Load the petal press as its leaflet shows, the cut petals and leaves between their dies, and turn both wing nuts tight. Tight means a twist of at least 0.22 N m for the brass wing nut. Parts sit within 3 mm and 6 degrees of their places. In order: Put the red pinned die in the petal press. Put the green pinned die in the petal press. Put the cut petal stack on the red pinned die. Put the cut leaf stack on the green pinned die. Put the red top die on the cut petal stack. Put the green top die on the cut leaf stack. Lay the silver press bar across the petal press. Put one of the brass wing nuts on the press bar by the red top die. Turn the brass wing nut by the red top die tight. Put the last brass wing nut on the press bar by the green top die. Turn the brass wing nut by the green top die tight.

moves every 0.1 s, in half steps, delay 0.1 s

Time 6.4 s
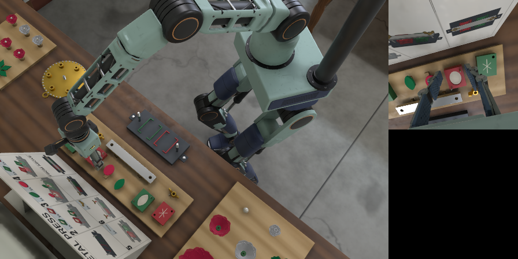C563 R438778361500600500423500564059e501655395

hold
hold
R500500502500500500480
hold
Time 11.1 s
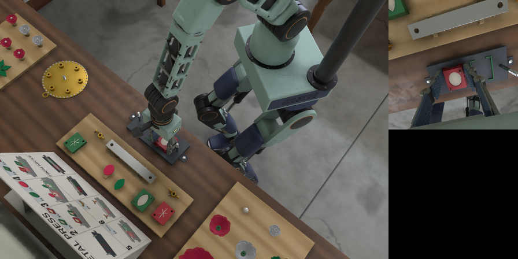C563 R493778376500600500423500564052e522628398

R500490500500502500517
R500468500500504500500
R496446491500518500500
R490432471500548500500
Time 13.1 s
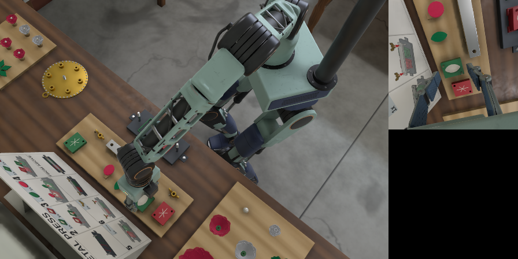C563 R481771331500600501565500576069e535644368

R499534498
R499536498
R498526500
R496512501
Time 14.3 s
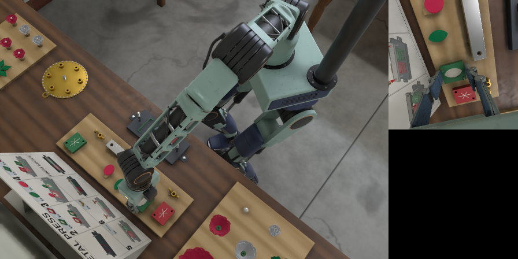C563 R480779331500600501564500577055e533649366

R500496500
R500480500
R499458504
R500434518
R501424537
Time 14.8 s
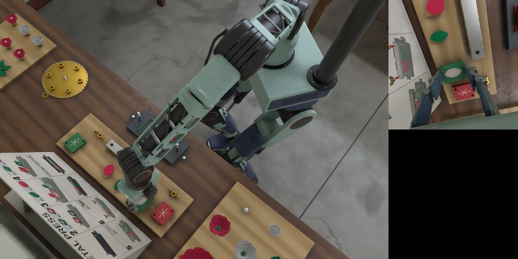C563 R480774331500600500564500577055e534646368

R504436561
R503456583
R503480593
R504496597
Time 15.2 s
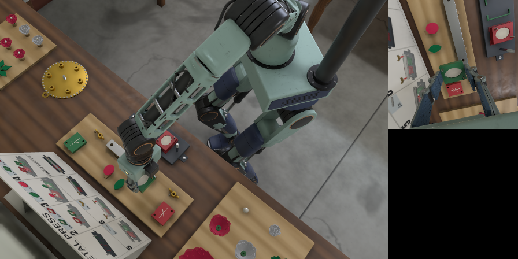C563 R481761344499600500564500577055e537632377

R504504596
R504504596
R504500597
R501502601
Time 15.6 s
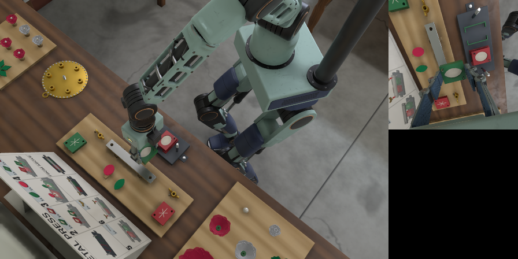C563 R482761365500600500564500577055e536625387

R502514597
R502530589
R502550562
R501564537500498500500
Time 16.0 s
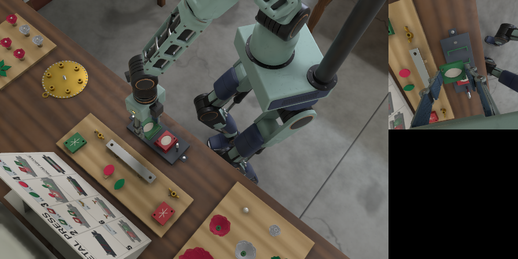C563 R482764386500600500564500576055e532622396

R500556516
R499540506500500500500
R500520500
hold
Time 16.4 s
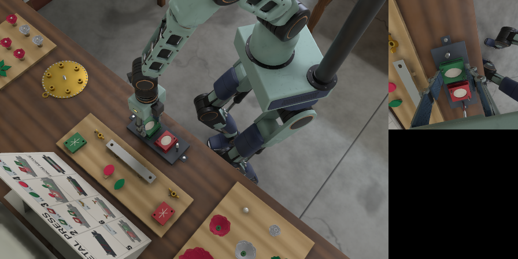C563 R482776391500600500564500577055e523628396

R500500500
hold
hold
R500500500
R502502500
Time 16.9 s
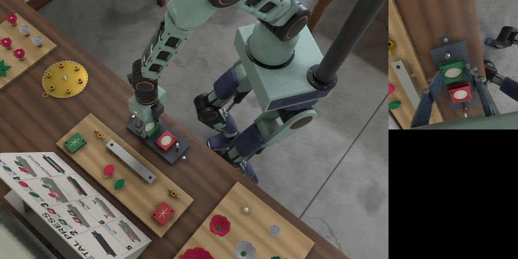C563 R482777391500600500564500577055e522629396

R502504500
R502506500
R500506500
R500506502
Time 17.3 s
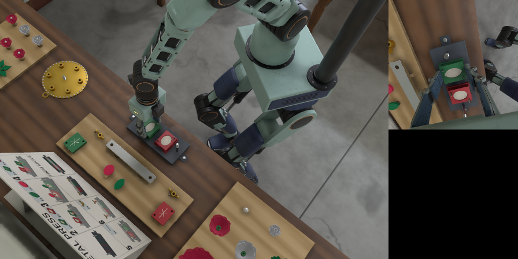C563 R482777391500600500564500577055e522629396

R500506502
R500506500
R500500500
hold
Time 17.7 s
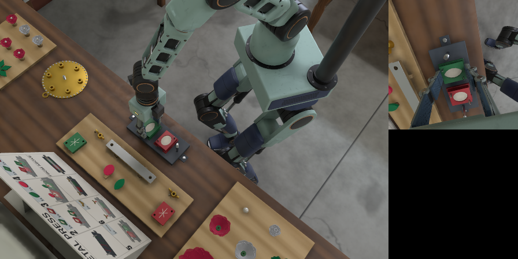C563 R482778391500600500564500577055e521630396

hold
hold
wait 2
R500500500500500500515
R500500500500500500509
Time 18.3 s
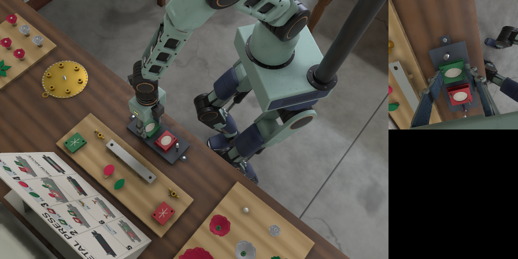C563 R482778391500600500564500577055e521629396

hold
hold
hold
R498486500
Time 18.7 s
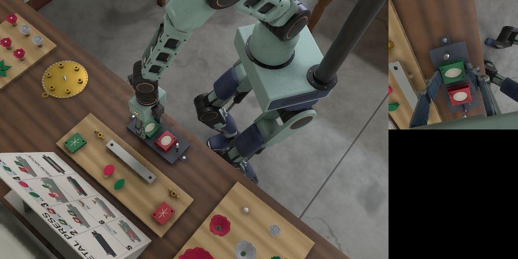C563 R482778391500600500564500577064e521629396

R498468500
R494448492500480500500
R486434482500452500500
R473440465500434500500
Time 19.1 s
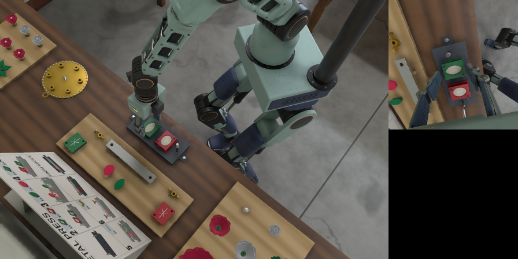C563 R482772390500600500559500581064e525626398

R465460449500430500478
R455482438502432500500
R449498437502432500500
R446504434500430500500
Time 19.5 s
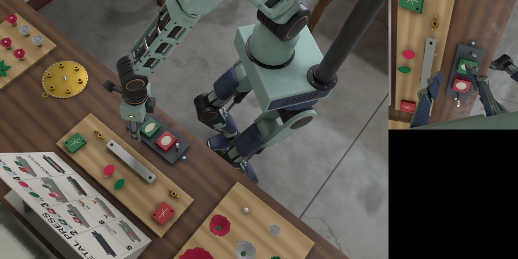C563 R474762380500600500512500599056e527624399

R448502434498432500500
R450500435498432500500
R451502437500434500500
R454516442500434502500
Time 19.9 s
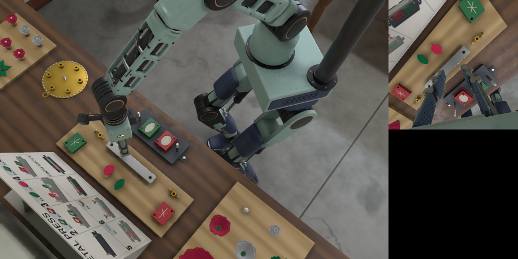C563 R462762366500600501460500592042e518632396

R459532449498436501500
R471542464498448500500
R484544482498466501500
R494532492498482501500
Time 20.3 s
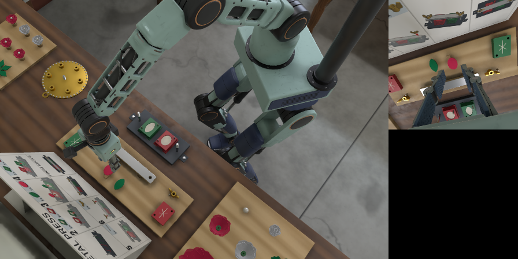C563 R453768355501600501423500564042e509643393

R499512498500494502500
hold
hold
R500514502500504500500
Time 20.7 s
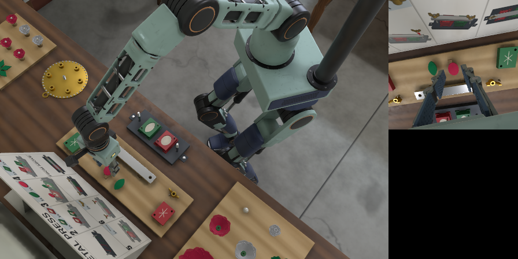C563 R452772353500600500418500557042e508646393

R500526500500506500500
R500526500
R500520500
hold
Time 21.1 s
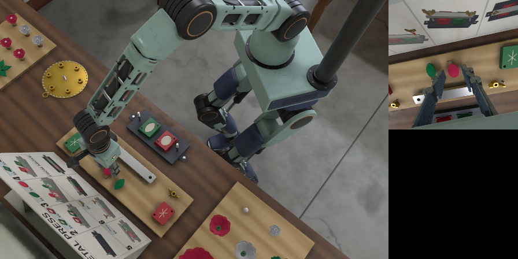C563 R452776354500600501419500559042e506648392

R500504500
hold
R500500500500500500480
hold
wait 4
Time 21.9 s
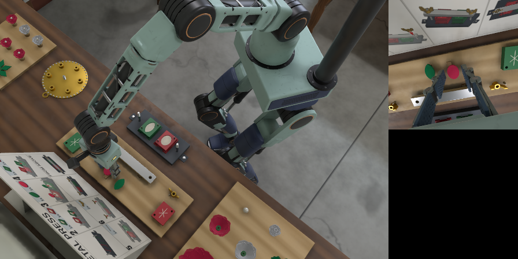C563 R452778354500600500419500559042e506649392

hold
hold
hold
R500500500500500500494
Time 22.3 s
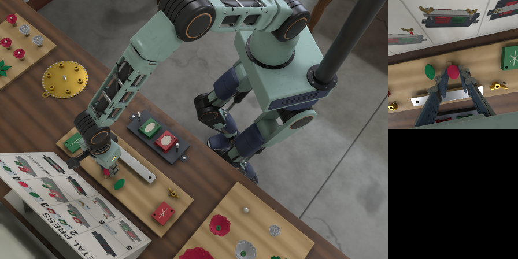C563 R452778354500600500419500559027e506649392

R500486500
R502464500
R514444510500502500500
R536432523
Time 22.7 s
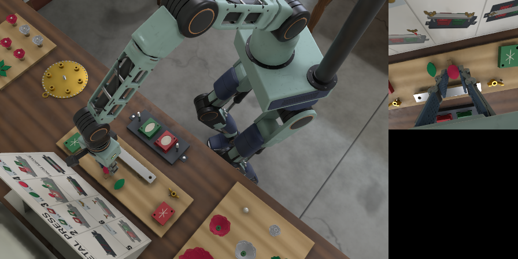C563 R453773354499600500420499559027e507647392

R561440537500502500500
R581466548500504498500
R590488554
R595496558500502498500
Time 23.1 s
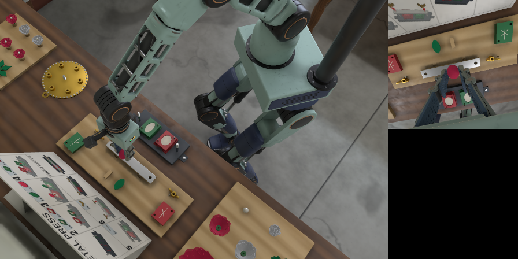C563 R467762363499600500421499561027e517631399

R595498558500502498500
R595502559502504499500
R580518552
R561540539500502498500
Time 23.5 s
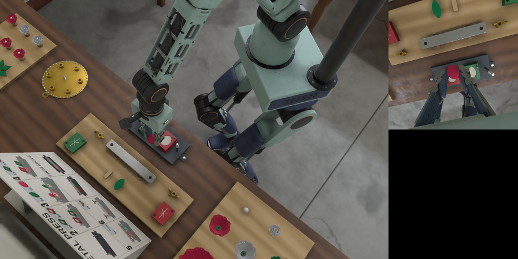C563 R488763376499600500422499563027e528620405

R537552525
R516548510
R506532501
R500514500
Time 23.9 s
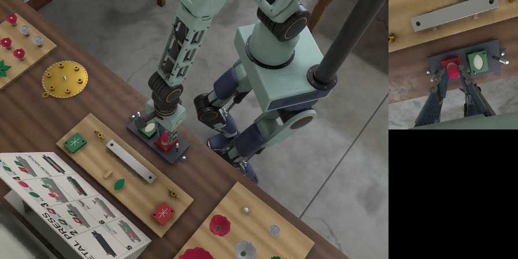C563 R495773380500600500423500563027e526622403

hold
hold
hold
R499500498
R499502496500498500500
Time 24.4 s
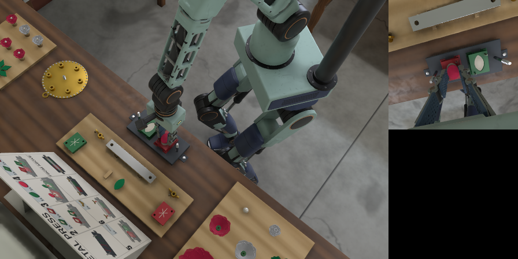C563 R495774380500600500423500563027e525624402

R501506496500496500500
R502510499
R502510499
R500510500
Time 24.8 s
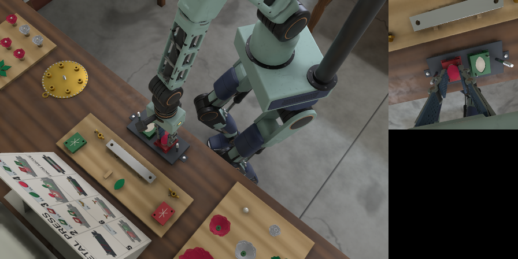C563 R495775379500600500422500562027e524624401

R500508500
R500500500
hold
hold
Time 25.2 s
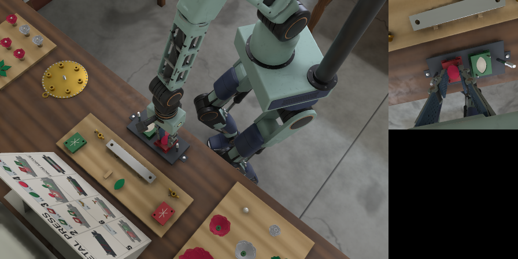C563 R495775379500600500422500562027e524625401

hold
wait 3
R501502502
hold
R501504502500500500514
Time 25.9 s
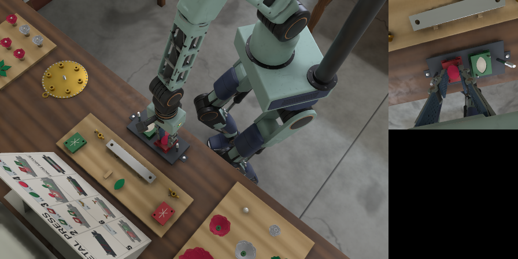C563 R495775379499600500422500562027e524625401

R500504500500500500508
hold
R500504500
R500500500
R500482500
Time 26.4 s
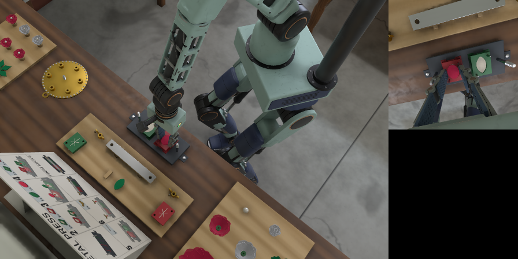C563 R495776379499600500422500562035e524625401

R497460497
R482442481500502500500
R464438463
R446456442500502498500
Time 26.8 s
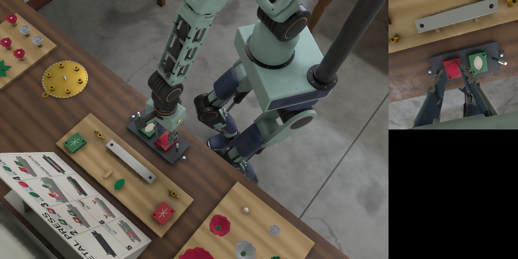C563 R494768378499600500422500563036e528621404

R433478427
R428498423500502500500
R429504426500504500500
R430506424500504502500
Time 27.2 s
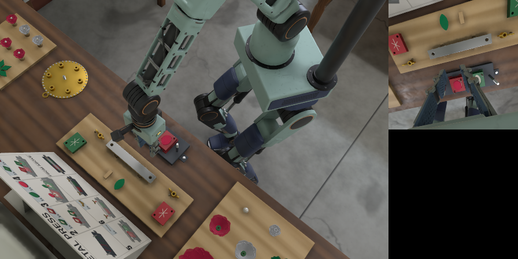C563 R480762364500600500423500564036e525625400

R432510422500502502500
R440522430500502502500
R449536447
R470546470498502501500
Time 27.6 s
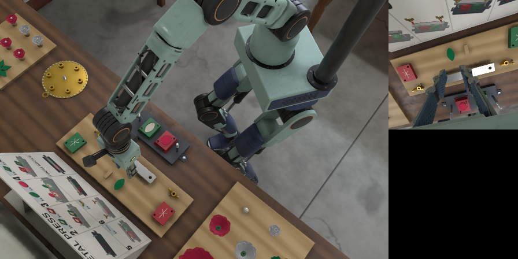C563 R466764347501600501424500565036e516638390

R487546487
R497528497
hold
hold
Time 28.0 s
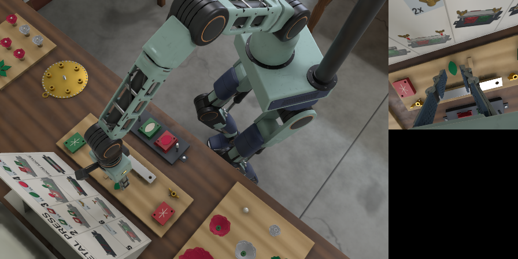C563 R461773343500600500425500566035e512646387

hold
R499512498500498500500
R499522496500496500500
R500524498500496500500
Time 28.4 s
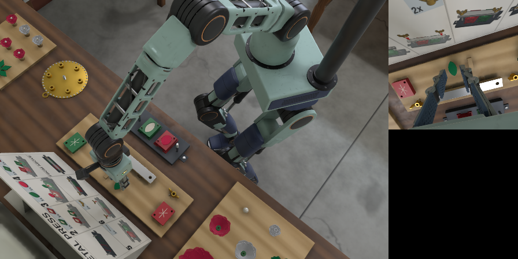C563 R461774343500600500425500566036e512646386

R500516500
R500508500
hold
hold
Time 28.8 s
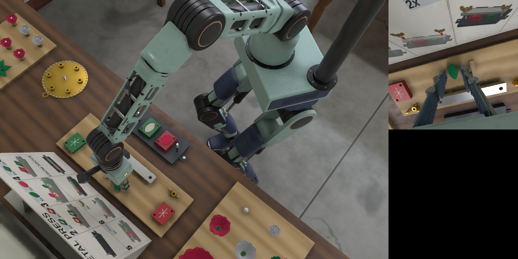C563 R461778343500600500424500564036e511649386

R500500500500500500480
hold
hold
hold
hold
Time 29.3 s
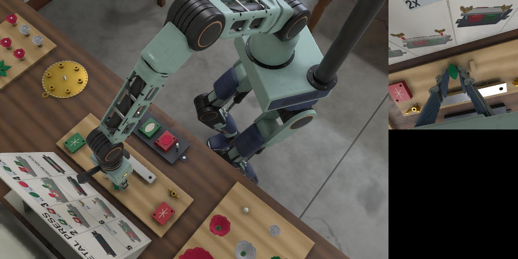C563 R461778343500600500424500564022e511649386

hold
R500490502
R500472502
R505452512
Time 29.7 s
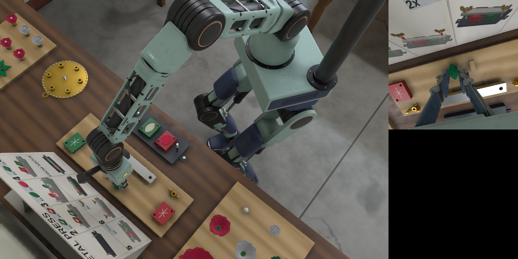C563 R461777343500600500424500564021e511648386

R514436526
R523438549
R532458571
R538480583
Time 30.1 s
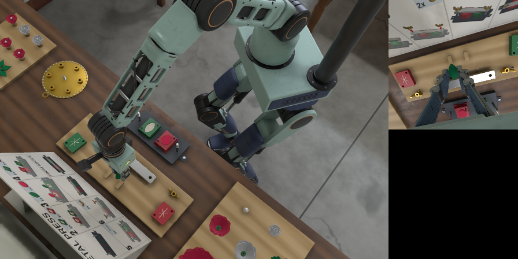C563 R464765349499600500423500564021e516637392

R539492587
R538498589
R536502591
R534506590
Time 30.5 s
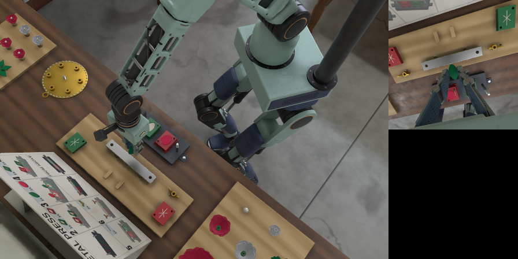C563 R473762368499600499424500564021e521626402

R534514590
R529526577
R522540555
R513546534
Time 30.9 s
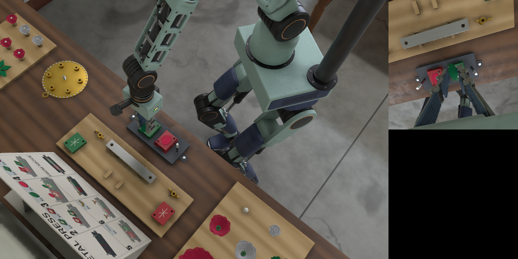C563 R480765386500600499424500564021e522622411

R507542516
R503526505
R502512500
hold
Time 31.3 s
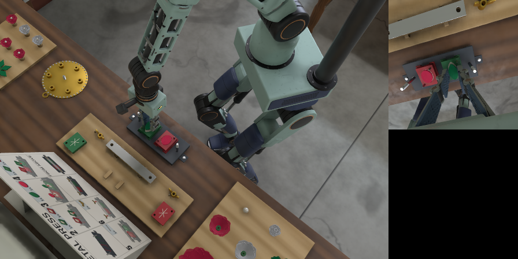C563 R482774391500600500424500564021e518626410

hold
hold
R499502498
R499504498
R499506498
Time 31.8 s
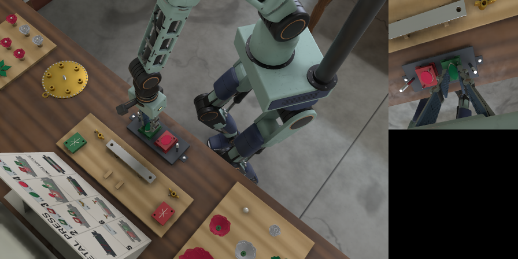C563 R482774391500600500424500564021e517626410

R499508498
R500510500
R500508500
R500500500
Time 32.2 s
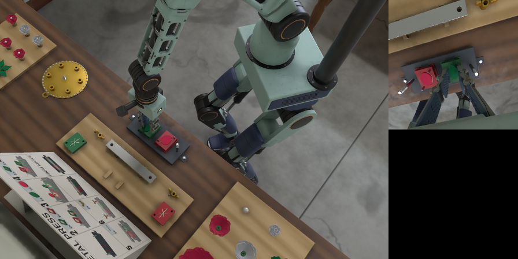C563 R482776391500600500424500564021e516627409

hold
hold
hold
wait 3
R502500500500500500514
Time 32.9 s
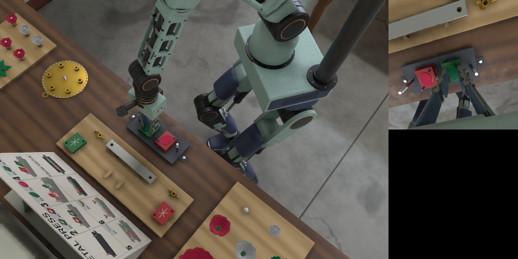C563 R482776391500600500424500564021e516627409

R502500500500500500507
R500500500
hold
R500496500
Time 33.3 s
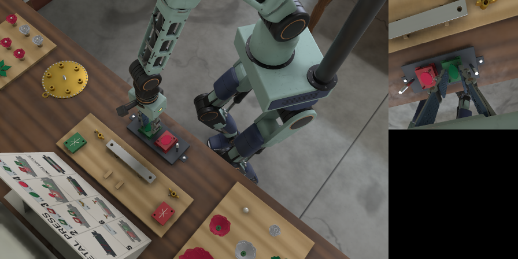C563 R482775391500600500424500564029e517627409

R500480498
R503460495500504500500
R506446473500524500500
R512444449500544500500
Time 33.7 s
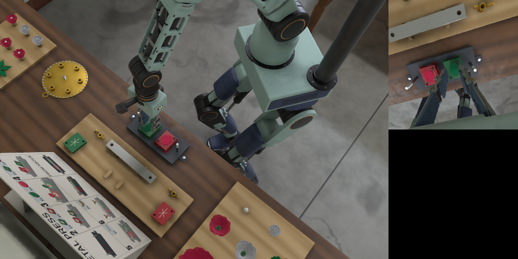C563 R482769390500600500426500567029e520624410

R514462425500554500500
R515484409500556500540
R517496401500556498500
R518498399500556500500
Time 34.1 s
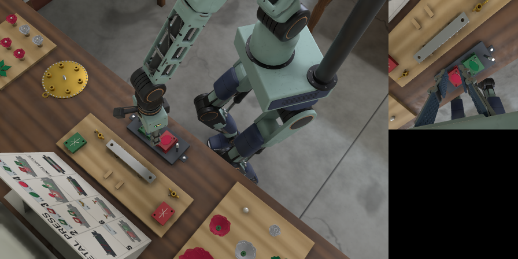C563 R485762372500600500459500591029e529621402

R517500401500556500500
R520502400500558500500
R521500402500558500500
R524498401500558502500
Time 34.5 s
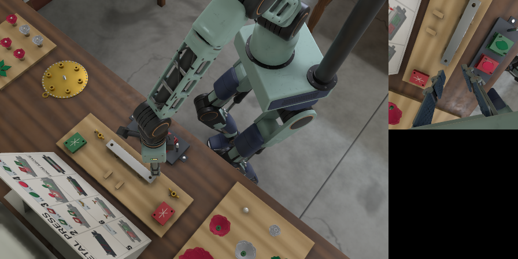C563 R490762350500600501501499600050e534626388

R521500402498558501500
R520506406498556500500
R517522418498552500500
R516538432500548502500
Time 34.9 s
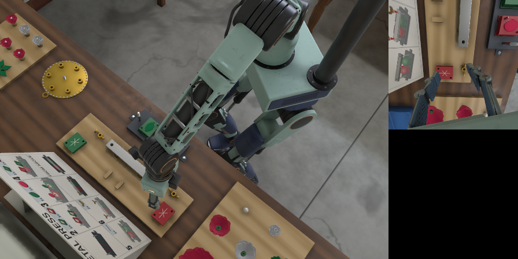C563 R495763329501600501543499590069e541633375

R510546459500534502500
R505544479498522500500
R499526494
hold
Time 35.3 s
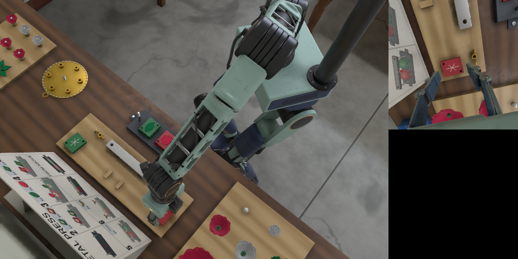C563 R497772321501600501563499578069e543642366

R501500502500500502500
hold
hold
R496514501
